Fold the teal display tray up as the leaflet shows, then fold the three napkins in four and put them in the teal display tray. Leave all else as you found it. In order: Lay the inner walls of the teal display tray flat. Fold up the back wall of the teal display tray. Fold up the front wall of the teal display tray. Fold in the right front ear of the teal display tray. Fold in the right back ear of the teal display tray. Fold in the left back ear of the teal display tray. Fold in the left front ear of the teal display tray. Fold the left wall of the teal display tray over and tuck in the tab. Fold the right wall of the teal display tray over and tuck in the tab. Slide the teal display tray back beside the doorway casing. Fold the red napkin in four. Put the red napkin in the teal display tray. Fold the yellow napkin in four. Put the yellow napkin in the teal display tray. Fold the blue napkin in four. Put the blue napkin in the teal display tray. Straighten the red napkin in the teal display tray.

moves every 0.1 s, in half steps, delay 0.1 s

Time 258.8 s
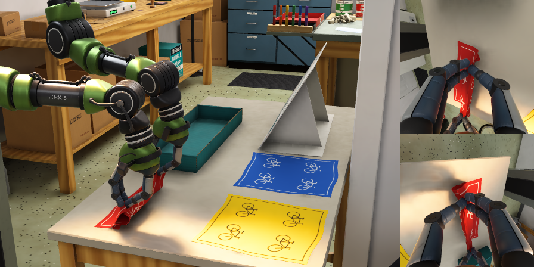C520 R455643535465593511412463529000t500491645i512504646m488504647e374569542 L470642578465593511588537471000t500509646i512496647m488497648e409568633

R527524491504500509500 L527524491504500509500
R529522491502500510500 L531522490504500509500
R531520490501500508500 L531522490503500507500
R533520490501500508500 L531520490501500508500
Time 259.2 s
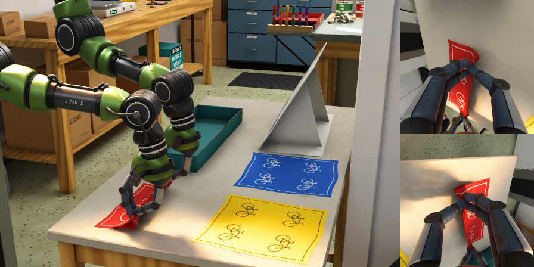C520 R460647533459590513414457528000t500491645i512504646m488504647e385566541 L475647577459590514586543472000t500509646i512496647m488497648e418565627

R533518490503500506500 L531520490501500506500
R531516490503500506500 L533518490501500506500
R525512491 L527514491
R517508493500500502500 L519508494500500502500
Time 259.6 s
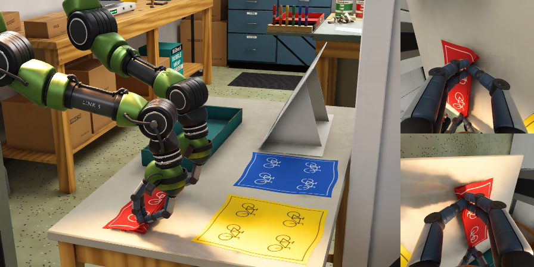C520 R466651531455588515416453527000t500491645i512504646m488504647e396561539 L480651575455588515584547472000t500509646i512496647m488497648e427560621

R509504496
L502500502
L498498502
hold
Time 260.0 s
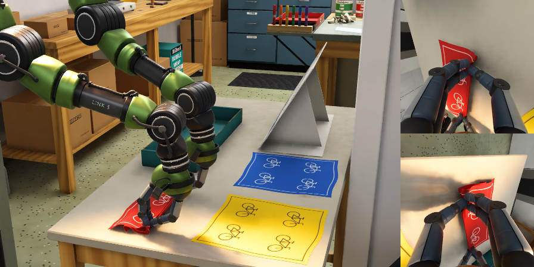C520 R469652530454587515417452527000t500491645i512504646m488504647e401559538 L483652574454587515583549472000t500509646i512496647m488497648e432557618

hold
hold
Rm500493497 Li500506497
Rt500499499i500503500m500501499 Lt500500498i500498499m500499498
Rt500485501i500518501m500517500 Lt500514500i500483500m500483500
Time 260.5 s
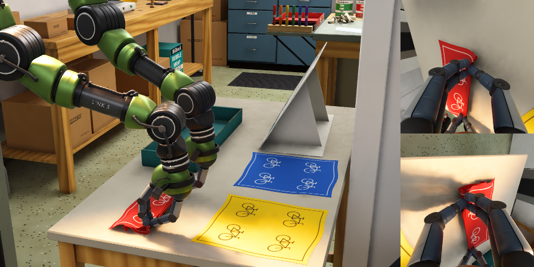C520 R469652530454588515417452527000t500491645i512504646m488505647e401559538 L483652574454588515583548472000t500509646i512496647m488497648e432557618

Rt500476501i500527501m500522500 Lt500523500i500477500m500472499
Rt500478501i500525500m500524500 Lt500522501i500475500m500473500
Rm500517500 Lt500514500i500483500
Rt500490500 Lt500509500
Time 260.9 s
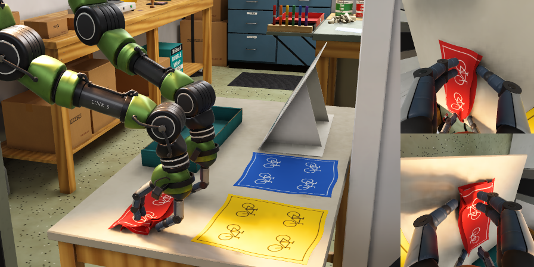C520 R468652530454588515417452527040t500472645i512530647m488528647e401559538 L483651574454588515583548472040t500528645i512471647m488470647e432557618

Rt500490500 Lt500509500
Rt500490500 Lt500509501
Rt500490501 Lt500509501
Rt500490501 Lt500509501
R498500500t500489501 L498500500t500510501
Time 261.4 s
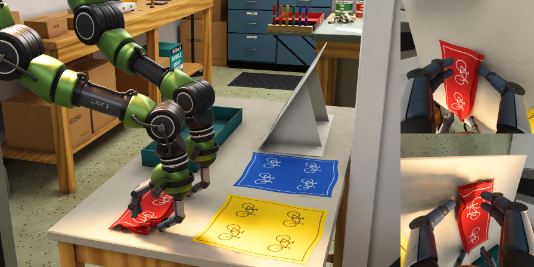C520 R468651530454588515417452527046t500470644i512533647m488533647e401559538 L483651574454588515583548472046t500530644i512467647m488467647e432557618

R500496500t500489502 L498498500t500511502
R500494500t500489502 L498496500
R500494500t500490502 L500492500t500510502
R500490500 L502486500500500498500t500509501
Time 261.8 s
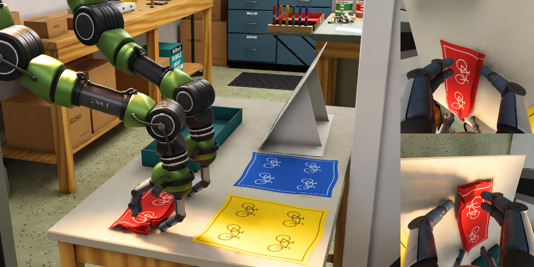C520 R469650530454588515416452527052t500464646i512533647m488533647e400559538 L483650574454588515583548472050t500535646i512467647m488467647e431557618

R500486500500500498500 L506476499499500492500
R502476500497500493500t500495500 L507456497495498485500
R504466501496500489500t500502500 L507438497494496479500t500495500
R506456499495500485500t500506499 L499440494494486479500t500493499
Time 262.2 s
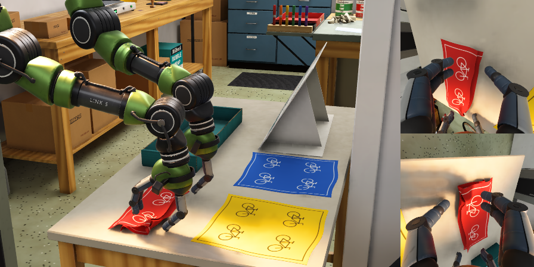C520 R469648530456589514415454528058t500458646i512533647m488533647e398560538 L485646573459590513586543472057t500542646i512467647m488467647e428559620

R504454497495500485500t500507499 L491456496497474482500t500493499
R501456492495504487500 L486472492499464486500
R497460486496506489500t500503500 L486480490500458488500
R490462481496508489500 L484482489502458487500
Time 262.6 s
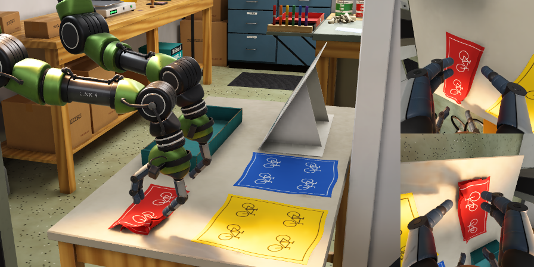C520 R470640529465593512412463530051t500465645i512533647m488533647e390564539 L484638572469595505594532488050t500535645i512467647m488467647e419564625

R486462480494508489500 L482482491502458487500
R482462479494508491500 L480480491502458487500
R480464477494508491500 L480480491500458488500
R481464477496508491500 L480480491500460488500
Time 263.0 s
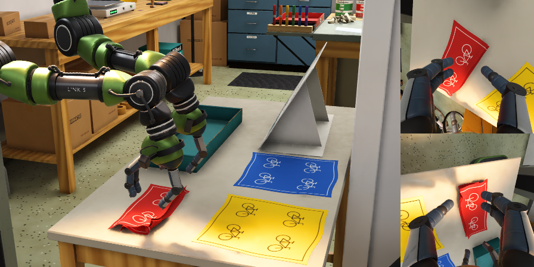C520 R469634525471595511411469535050t500466646i512533647m488533647e384566540 L481636570474597500596525510050t500535645i512467647m488467647e416565627

R483464477496508489500 L480482491500460488500
R483462477496510491500 L480484491502458487500
R481464477496510491500 L480488490502458489500
R481464477494508491500 L479490488504458491500
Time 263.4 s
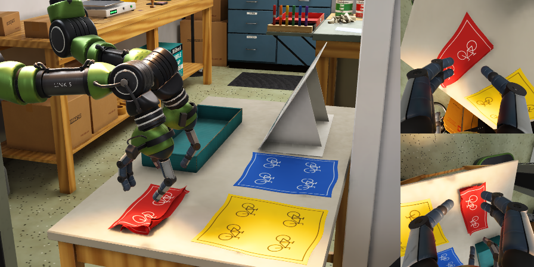C520 R466627521479597510412477541050t500466646i512533647m488533647e377568540 L478633568484598494591518536050t500535645i512467647m488467647e411567628

R481464477494508491500 L479492484505458493500
R481464477494508491500 L477494484507458495500
R481466477494510489500 L477496484507458495500
R481468475494510489500 L477498484507458495500
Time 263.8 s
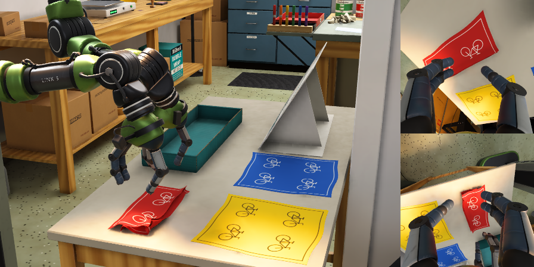C520 R463621516485599508413483546050t500466646i512533647m488533647e372569540 L474632565489599494580512559050t500535645i512467647m488467647e411566625

R479470473494512491500 L477496484507458495500
R479470473494512491500 L477496484507458495500
R477470474494512491500 L477496484507458495500
R479470473492512491500 L477496484507458495500
